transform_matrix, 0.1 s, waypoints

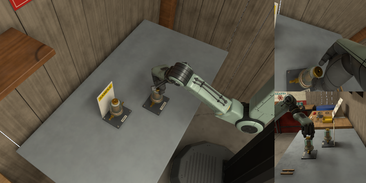R 483 -106 142, -1 0 -100, 56 -83 0, 25, tips 19 26 148, 20 87 150, 8 52 89, -13 48 79. Camera 414 503 974, 16 -55 -82, -96 -27 0
matrix: 0.825 0.565 -0.005 0.483 0.565 -0.825 -0.002 -0.106 -0.005 -0.001 -1.000 0.142; gripper: 0.025; thumb: 0.019 0.026 0.148; index: 0.020 0.087 0.150; middle: 0.008 0.052 0.089; ring: -0.013 0.048 0.079

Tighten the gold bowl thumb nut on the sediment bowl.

matrix: 0.695 0.719 -0.002 0.484 0.719 -0.695 -0.002 -0.106 -0.003 0.000 -1.000 0.143; gripper: 0.024; thumb: 0.019 0.025 0.148; index: 0.019 0.087 0.149; middle: 0.008 0.051 0.088; ring: -0.013 0.049 0.079
